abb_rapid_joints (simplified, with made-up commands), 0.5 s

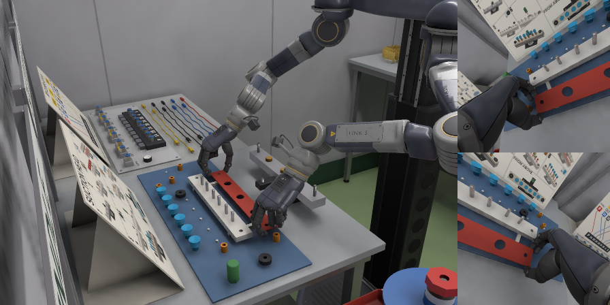R joints 49 52 -95 100 17 -74 66, 517 -161 22, 3 0 -100, 99 -16 3, 37, tips 15 19 124, 24 73 125, 7 69 124, -10 42 60, -22 41 54. L joints 44 70 -109 99 27 -66 83, 520 157 21, 2 0 -100, -99 -15 -2, 37, tips 15 -20 124, 24 -75 125, 7 -70 124, -10 -42 59, -22 -41 53. Torso joints 624. Base. Camera 946 848 625, -38 -81 -45, -90 44 -3
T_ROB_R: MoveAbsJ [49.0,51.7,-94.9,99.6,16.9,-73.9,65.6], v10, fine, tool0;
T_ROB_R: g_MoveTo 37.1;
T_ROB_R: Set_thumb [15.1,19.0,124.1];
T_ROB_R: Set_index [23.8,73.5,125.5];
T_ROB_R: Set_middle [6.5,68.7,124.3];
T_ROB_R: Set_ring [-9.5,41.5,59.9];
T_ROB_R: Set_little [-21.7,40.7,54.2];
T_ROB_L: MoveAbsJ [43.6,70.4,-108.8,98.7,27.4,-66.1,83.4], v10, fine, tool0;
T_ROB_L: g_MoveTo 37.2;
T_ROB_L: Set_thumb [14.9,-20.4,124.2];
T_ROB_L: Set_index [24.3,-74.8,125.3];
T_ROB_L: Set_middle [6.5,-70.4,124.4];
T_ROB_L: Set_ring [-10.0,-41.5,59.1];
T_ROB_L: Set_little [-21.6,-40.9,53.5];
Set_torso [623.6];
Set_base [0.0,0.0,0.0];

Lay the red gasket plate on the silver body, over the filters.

T_ROB_R: MoveAbsJ [52.5,55.5,-92.3,116.5,21.6,-87.9,67.0], v200, fine, tool0;
T_ROB_R: g_MoveTo 22.1;
T_ROB_R: Set_thumb [15.4,24.3,123.5];
T_ROB_R: Set_index [23.2,68.4,124.6];
T_ROB_R: Set_middle [6.6,68.6,124.3];
T_ROB_R: Set_ring [-9.6,41.6,59.8];
T_ROB_R: Set_little [-20.7,40.5,54.8];
T_ROB_L: MoveAbsJ [48.2,76.6,-104.1,115.7,33.0,-78.0,85.8], v200, fine, tool0;
T_ROB_L: g_MoveTo 22.7;
T_ROB_L: Set_thumb [14.9,-25.1,124.0];
T_ROB_L: Set_index [23.8,-69.4,124.5];
T_ROB_L: Set_middle [6.6,-70.4,124.4];
T_ROB_L: Set_ring [-10.5,-41.1,59.5];
T_ROB_L: Set_little [-21.1,-40.9,53.4];
